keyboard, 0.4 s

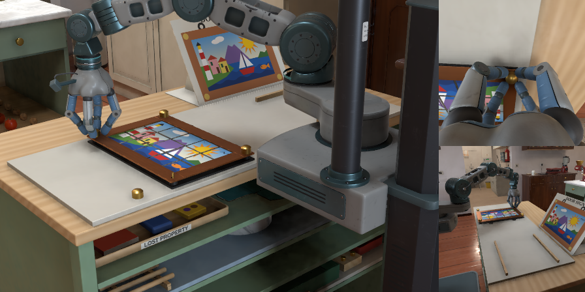R -321 644 1677, 0 100 0, 4 0 100, 26, tips 0 -23 156, 22 0 156, 0 22 156, -23 0 156. Base. Camera 1493, -1 38 92, 100 2 0

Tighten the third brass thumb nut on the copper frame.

> q51 z6 thumb 0 -3 1 index 3 0 1 middle 0 2 1 ring -3 0 1
